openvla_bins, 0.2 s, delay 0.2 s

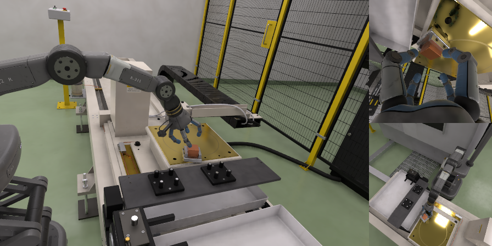R 14 54 866, 36 72 59, -9 -60 79, 65, tips 0 -40 123, 39 0 123, 0 39 123, -39 0 123. Camera 785, 14 -89 -42

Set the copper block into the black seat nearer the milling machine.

126 143 135 128 128 128 137 128 128 128 128 128 128 128 128 128 128 128 128
